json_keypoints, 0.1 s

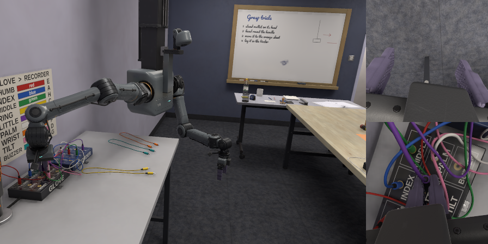R -76 -782 879, -37 33 -87, 67 74 0, 11. L 490 50 615, 0 0 -100, 0 -100 0, 94. Base. Camera 896 -1538 1436, -38 88 -29, 91 41 5
{"right": {"points": [-31.0, -821.8, 982.6, -85.8, -793.2, 878.6, -65.3, -770.5, 878.6]}, "left": {"points": [490.1, 49.7, 734.6, 490.2, -7.3, 614.6, 490.2, 106.7, 614.7]}, "base": [0.0, 0.0, 0.000]}

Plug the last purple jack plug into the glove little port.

{"right": {"points": [-25.7, -842.3, 984.1, -76.9, -809.7, 880.2, -63.5, -794.8, 880.1]}, "left": {"points": [488.9, 48.7, 734.1, 488.9, -8.3, 614.1, 488.9, 105.7, 614.1]}}
